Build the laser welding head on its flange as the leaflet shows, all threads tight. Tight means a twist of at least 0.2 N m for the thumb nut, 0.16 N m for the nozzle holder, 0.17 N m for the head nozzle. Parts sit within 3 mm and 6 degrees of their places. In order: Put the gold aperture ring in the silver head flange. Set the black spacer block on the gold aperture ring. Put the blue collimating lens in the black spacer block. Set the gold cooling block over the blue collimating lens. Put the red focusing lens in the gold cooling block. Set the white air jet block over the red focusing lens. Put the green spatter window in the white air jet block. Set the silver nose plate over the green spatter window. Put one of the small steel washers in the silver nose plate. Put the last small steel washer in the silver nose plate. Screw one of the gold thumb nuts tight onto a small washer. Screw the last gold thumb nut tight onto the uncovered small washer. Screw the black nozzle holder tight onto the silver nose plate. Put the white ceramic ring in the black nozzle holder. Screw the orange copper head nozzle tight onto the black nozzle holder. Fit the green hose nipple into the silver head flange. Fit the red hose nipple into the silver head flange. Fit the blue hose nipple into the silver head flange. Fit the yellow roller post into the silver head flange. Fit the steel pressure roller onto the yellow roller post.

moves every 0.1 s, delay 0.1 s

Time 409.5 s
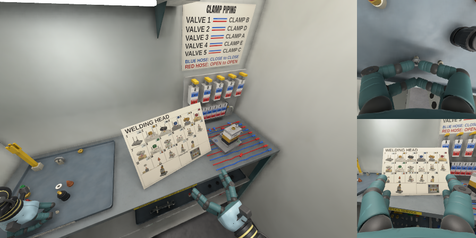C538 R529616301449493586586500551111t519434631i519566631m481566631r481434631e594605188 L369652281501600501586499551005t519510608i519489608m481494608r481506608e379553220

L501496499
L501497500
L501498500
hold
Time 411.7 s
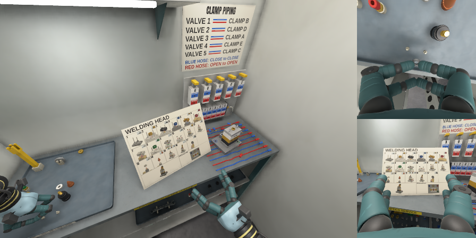C538 R529617301449493586586500551111t519434631i519566631m481566631r481434631e594605188 L377639284500600501585499552005t519510608i519489608m481494608r481506608e381551215

L515491505e500502500
L515491504
L515491504
L515490505500499500500
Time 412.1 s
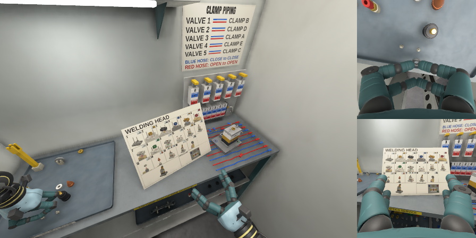C538 R529617301449493586586500551111t519434631i519566631m481566631r481434631e594605188 L381635285500600501585499552005t519510608i519489608m481494608r481506608e381551215

L515491505
L515491505
L516491505
L516491505
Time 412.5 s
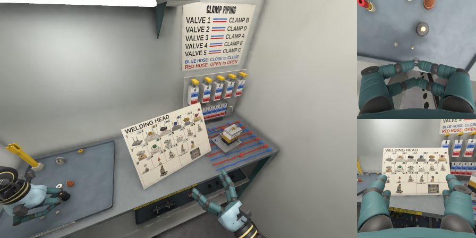C538 R529617301449493586586500551111t519434631i519566631m481566631r481434631e594605188 L386633287500600501585499553005t519510608i519489608m481494608r481506608e380550216

L516490505
L515490505500499500500
L515491504
L515491505
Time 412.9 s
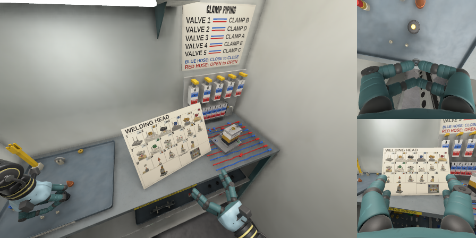C538 R529617301449493586586500551111t519434631i519566631m481566631r481434631e594605188 L390630288500600501585499553005t519510608i519489608m481494608r481506608e380550217

L515492505
L515491505e498504505
L515491505
L515491504
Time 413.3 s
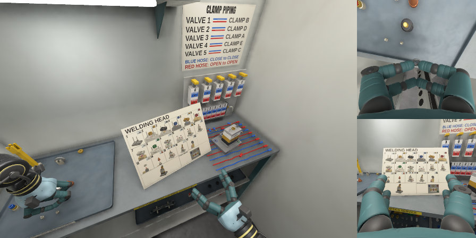C538 R529617301449493586586500551111t519434631i519566631m481566631r481434631e594605188 L394627290500600501584499554005t519510608i519489608m481494608r481506608e379551219

L515491504500499500500
L513492504
L511493504
L509494503
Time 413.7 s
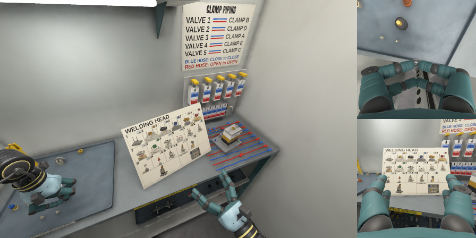C538 R529617301449493586586500551111t519434631i519566631m481566631r481434631e594605188 L399625292500600501584500554005t519510608i519489608m481494608r481506608e379551221

L507496502
L505497501
hold
hold
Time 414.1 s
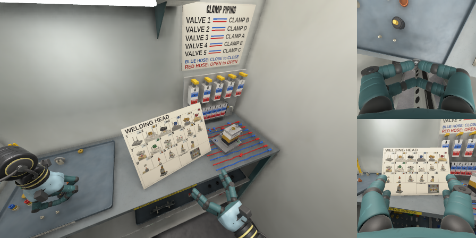C538 R529617301449493586586500551111t519434631i519566631m481566631r481434631e594605188 L400624292500600501584499554005t519510608i519489608m481494608r481506608e378551221

hold
L502499500
L504498501
L506497501
L508495502500499500500
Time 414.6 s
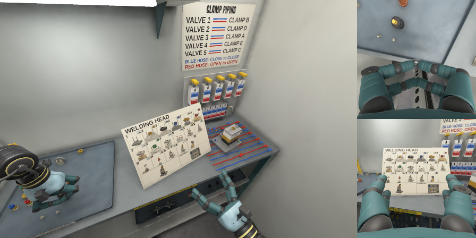C538 R529617301449493586586500551111t519434631i519566631m481566631r481434631e594605188 L401623292500600501584499554005t519510608i519489608m481494608r481506608e378551222

L510493502
L512492503499499499500
L514491503499499499500
L515491504499499499500
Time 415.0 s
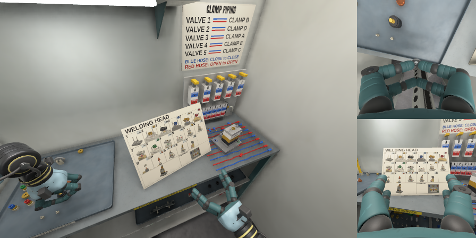C538 R529617301449493586586500551111t519434631i519566631m481566631r481434631e594605188 L404621293501600500583499555005t519510608i519489608m481494608r481506608e378552224

L516491504499499499500
L516491503499498499500
L516491503
L516490504
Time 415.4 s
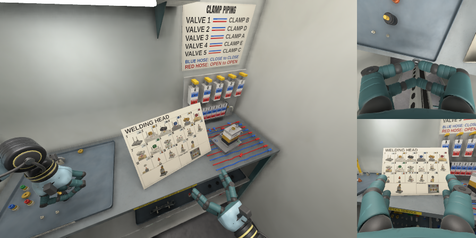C538 R529617301449493586586500551111t519434631i519566631m481566631r481434631e594605188 L409618295502600499582499557005t519510608i519489608m481494608r481506608e377552227

L515490504499499499500
L515490504
L515490504499498499500
L516490503
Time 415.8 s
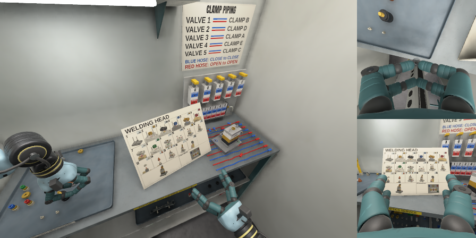C538 R529617301449493586586500551111t519434631i519566631m481566631r481434631e594605188 L413616296502600499582499557005t519510608i519489608m481494608r481506608e376553231

L515490503
L515491504499499499500
L515491503
L515490504499498499500
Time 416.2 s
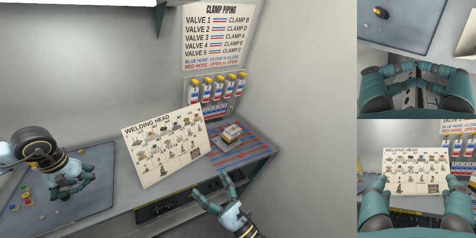C538 R529617301449493586586500551111t519434631i519566631m481566631r481434631e594605188 L418612297503600497581499559005t519510608i519489608m481494608r481506608e375553235

L514490504
L515490504
L515491504499499500500
L516491503499499499500
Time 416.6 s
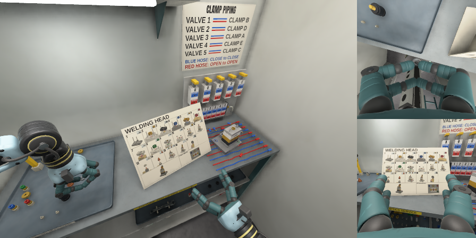C538 R529617301449493586586500551111t519434631i519566631m481566631r481434631e594605188 L423609299503600497580499560005t519510608i519489608m481494608r481506608e375554240

L515491503499498499500
L515491504
L516492504
L516493504499499499500
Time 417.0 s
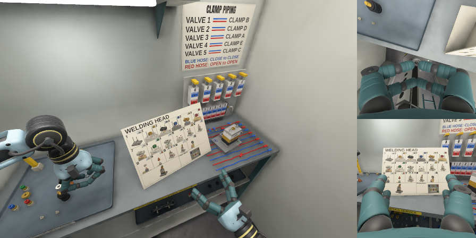C538 R529617301449493586586500551111t519434631i519566631m481566631r481434631e594605188 L427607300504600496579499561005t519510608i519489608m481494608r481506608e375554245

L517493504
L517494505499498499500
L517495505
L516495505
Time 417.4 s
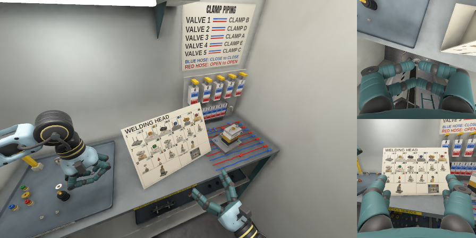C538 R529617301449493586586500551111t519434631i519566631m481566631r481434631e594605188 L432605301505600495578499562005t519510608i519489608m481494608r481506608e376555251

L516496505499499499500
L516496505499499499500
L517497505499498499500
L517497506
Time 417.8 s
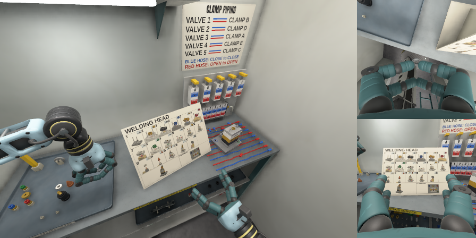C538 R529617301449493586586500551111t519434631i519566631m481566631r481434631e594605188 L437604303506600494577499563005t519510608i519489608m481494608r481506608e377556257

L517497506
L517497505500499499500
L517497505500498499500
L517497505e507498519
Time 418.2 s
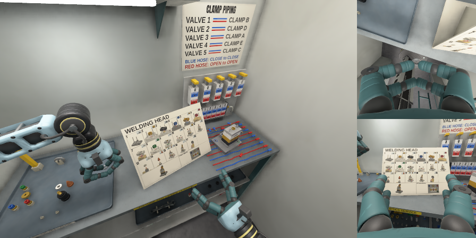C538 R529617301449493586586500551111t519434631i519566631m481566631r481434631e594605188 L442603305506600494576499564005t519510608i519489608m481494608r481506608e378556263

L517497506499499499500
L517497506499499499500
L517497506
L516497504500498499500
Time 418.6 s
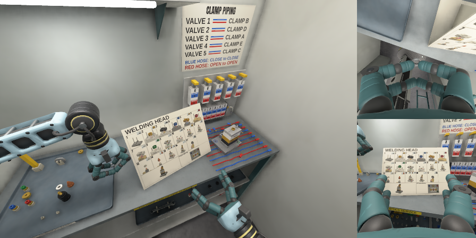C538 R529618301449493586586500551111t519434631i519566631m481566631r481434631e594605188 L447603307507599493575499566005t519510608i519489608m481494608r481506608e381557270

hold
L506498501500499500500
hold
hold
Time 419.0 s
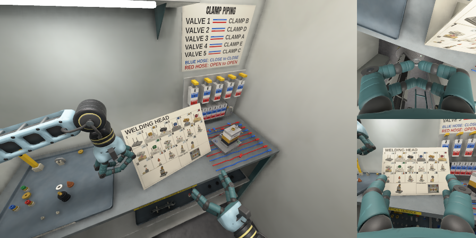C538 R529618301449493586586500551111t519434631i519566631m481566631r481434631e594605188 L450603308508599493575499567005t519510608i519489608m481494608r481506608e382557272

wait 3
L500500498
hold
L500500497
hold
hold
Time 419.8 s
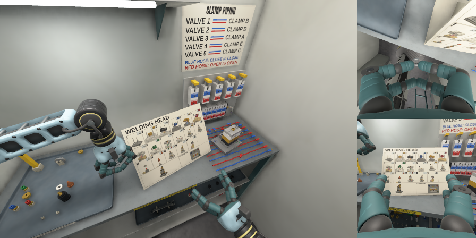C538 R529618301449493586586500551111t519434631i519566631m481566631r481434631e594605188 L450603308508599493575499567005t519510608i519489608m481494608r481506608e382557272

hold
hold
L505498502
L510498504499499500500
L515497505e508497515
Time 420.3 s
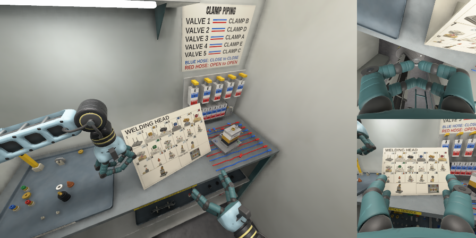C538 R529618301449493586586500551111t519434631i519566631m481566631r481434631e594605188 L451603309508599492574499567005t519510608i519489608m481494608r481506608e383557274

Re500502499 L517497505499499499500
L517497505e509497515
Re501506499 L517498504500498499500
L517497504e510496515
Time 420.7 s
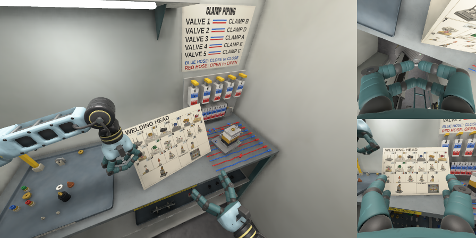C538 R529618301449493586586500551111t519434631i519566631m481566631r481434631e593605188 L456603310508599491574500568005t519510608i519489608m481494608r481506608e386558279

Re501505499 L517498504500498499500
L517498504e510495514
Re501504499 L517500504499499499500
L517499504499499499500e511497514
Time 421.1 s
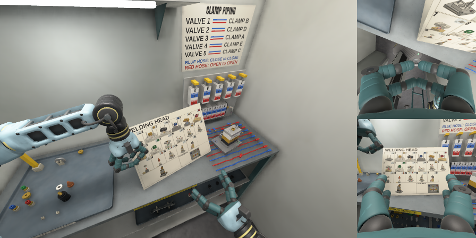C538 R529618301449493586586500551111t519434631i519566631m481566631r481434631e594605188 L462602312509599491573500569005t519510608i519489608m481494608r481506608e389557283

L517500504
L517499504500498499500
L517501504
L518502504499498499500
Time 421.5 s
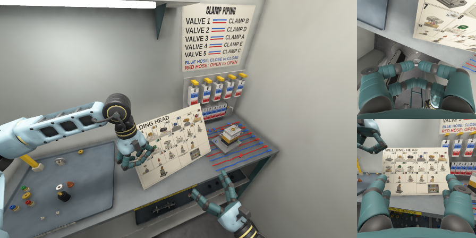C538 R529618301449493586586500551111t519434631i519566631m481566631r481434631e594605188 L467602314510599490571500570005t519510608i519489608m481494608r481506608e393557288

L518502504
L518502504
L517502504500499499500
L517502505500498499500
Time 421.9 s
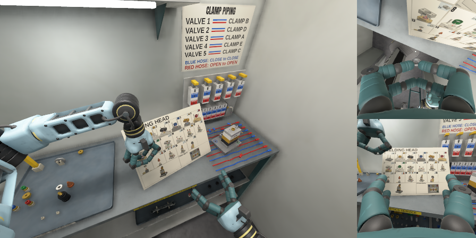C538 R529618301449493586586500551111t519434631i519566631m481566631r481434631e594605188 L473603316511599489571500571005t519510608i519489608m481494608r481506608e397558292

L517501505
L517501505500498499500
L517501504
L517501504499499499500
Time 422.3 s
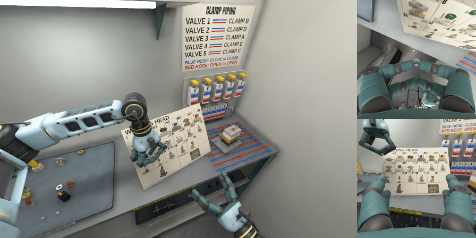C538 R529618301449493586586500551111t519434631i519566631m481566631r481434631e594605188 L478603317512599489569500572005t519510608i519489608m481494608r481506608e401558295

L516501504499499499500
L516501504499499499500
L516501504
L516501504500498499500
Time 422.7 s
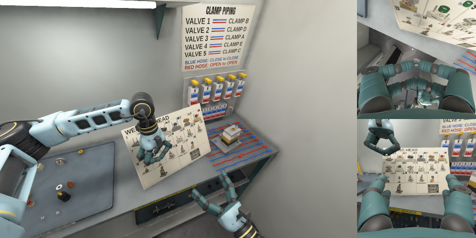C538 R529618301449493586586500551111t519434631i519566631m481566631r481434631e593605188 L483604319513598488569500573005t519510608i519489608m481494608r481506608e405559298

L516502504e513497508
Re501503500 L516502504500498499500
L516502504e515498509
L517502504499499499500
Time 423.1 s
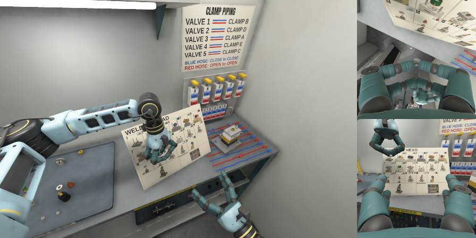C538 R529618301449493586586500551111t519434631i519566631m481566631r481434631e594605188 L488604321513598488567500574005t519510608i519489608m481494608r481506608e409559301

L517501504499498499500
L517501504
L516502503
L516502504500499499500
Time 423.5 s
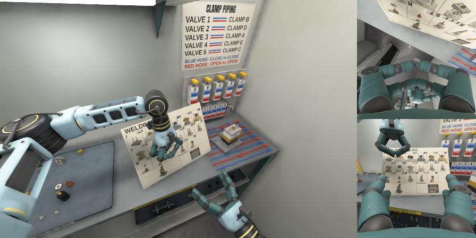C538 R529616301449493586586500551111t519434631i519566631m481566631r481434631e594605187 L493604322514598487566501575005t519510608i519489608m481494608r481506608e414557303

L516503504500499499500
L516502504499498499500
L516502504
L516501504
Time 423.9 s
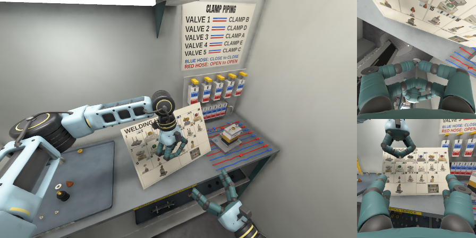C538 R529616301449493586586500551111t519434631i519566631m481566631r481434631e594605187 L499605324515598486565501576005t519510608i519489608m481494608r481506608e419558305

L517501504500499499500
L516501504500498499500
L516502504
L514502504
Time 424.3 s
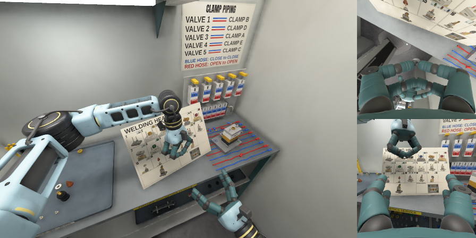C538 R529616301449493586586500551111t519434631i519566631m481566631r481434631e594605187 L504605325516598486564501577005t519510608i519489608m481494608r481506608e423558307

L513501503500499499500
L510500502
L507500502
hold
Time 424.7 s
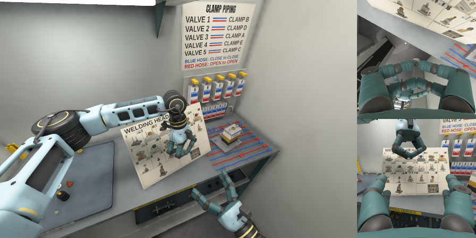C538 R529616301449493586586500551111t519434631i519566631m481566631r481434631e593605187 L507605327517598485563501577005t519510608i519489608m481494608r481506608e427558308

L502500500
hold
hold
hold
hold
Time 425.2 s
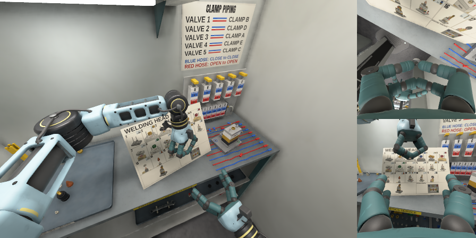C538 R529616301449493586586500551111t519434631i519566631m481566631r481434631e594605187 L508606327517598486563501577005t519510608i519489608m481494608r481506608e427558308

hold
L499499499 B501499500
L499499499499500500500 B501498500
B502498500
B502497500
B503497500
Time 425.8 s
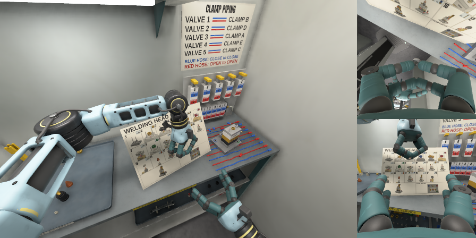C538 R529616301449493586586500551111t519434631i519566631m481566631r481434631e594605187 L508605327517597485563501577005t519510608i519489608m481494608r481506608e427558308

B504496500
B504496500
B504495500
B505494500
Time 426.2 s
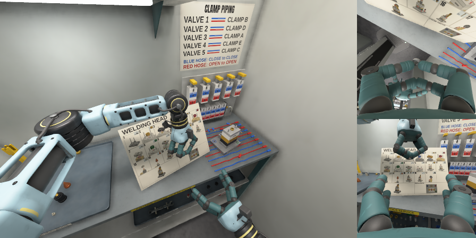C538 R529616301449493586586500551111t519434631i519566631m481566631r481434631e594605187 L508606327517597485563501577005t519510608i519489608m481494608r481506608e428558308

B506493500
B506493500
B506493500
B506492500
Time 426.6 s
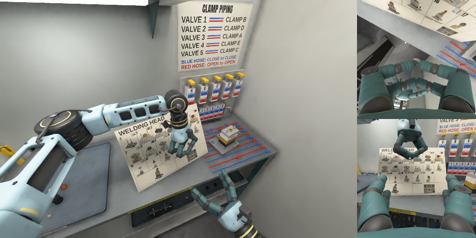C538 R529616301449493586586500551111t519434631i519566631m481566631r481434631e594605188 L508605327517597485563501577005t519510608i519489608m481494608r481506608e428558308

B507492500
B508491500
B508491500
B508490500
